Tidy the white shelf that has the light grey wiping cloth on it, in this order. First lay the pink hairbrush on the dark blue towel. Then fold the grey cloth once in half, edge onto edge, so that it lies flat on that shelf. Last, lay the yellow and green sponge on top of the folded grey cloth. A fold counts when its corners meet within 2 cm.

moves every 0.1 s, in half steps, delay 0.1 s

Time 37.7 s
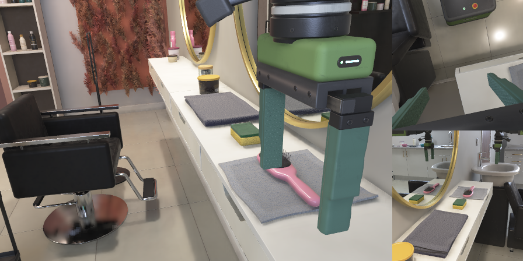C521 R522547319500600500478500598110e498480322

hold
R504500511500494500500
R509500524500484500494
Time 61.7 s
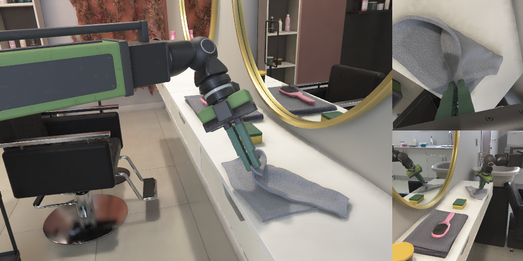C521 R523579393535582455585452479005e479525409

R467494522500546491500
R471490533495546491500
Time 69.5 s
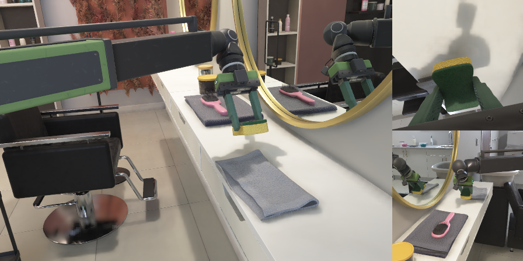C521 R529574434517574435597500525054e500524459

R492496372498496499500
R492502372502496501500
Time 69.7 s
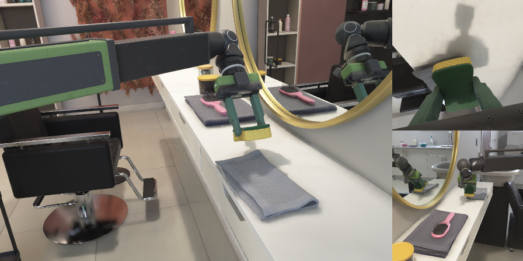C521 R529574423518574435597500526054e499525449

R491508374505496503500
R492522386514498504500
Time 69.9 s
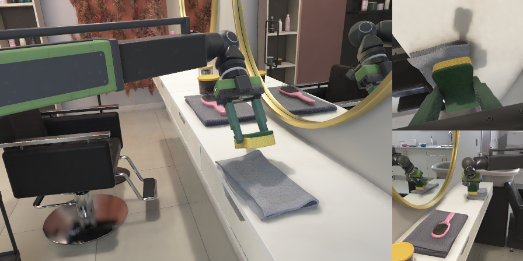C521 R528574415518574436596500527054e498524444

R493534402522498506500
R497546432531498508500
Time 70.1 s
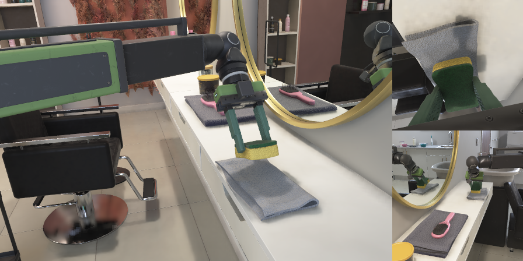C521 R528577403517579441596500528054e496524427

R498550462535498510500
R500542487533500509500
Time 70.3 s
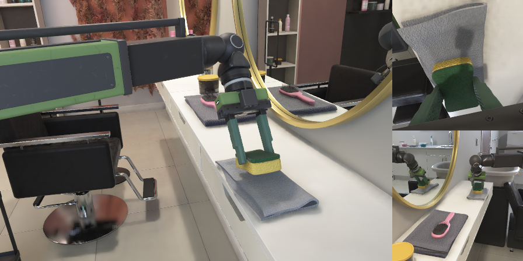C521 R527581398515585449596500529054e497524418

R499532497525500508500
R499518502516500503500
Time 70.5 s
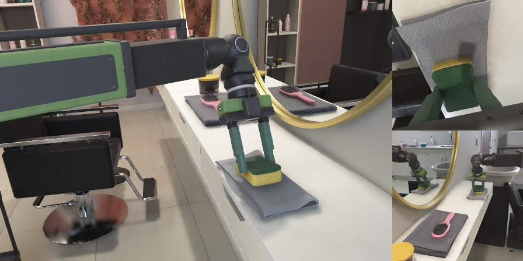C521 R527584398513589456596500529054e498525413

R500508500508500502500
hold
